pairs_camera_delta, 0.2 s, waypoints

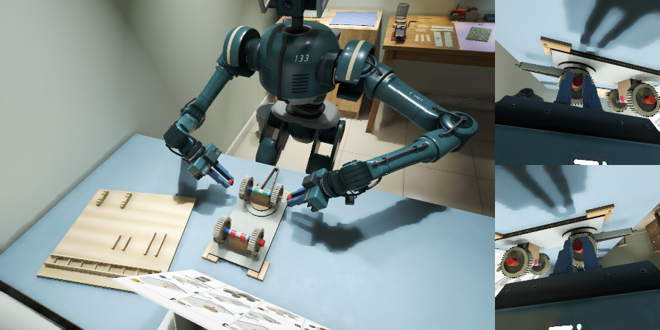R -63 51 878, 71 66 25, 39 -66 64, 17. L 134 100 812, -59 35 73, -39 66 -64, 17. Base. Camera 712, -9 -72 -69

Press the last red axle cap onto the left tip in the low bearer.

R: position x=+16 y=+7 z=-2 rotation rx=-0.2 ry=+0.3 rz=+0.1 grip=-17 | L: position x=+0 y=+0 z=+0 grip=-17 | base forward=+0 left=+0 turn_left=+0.0
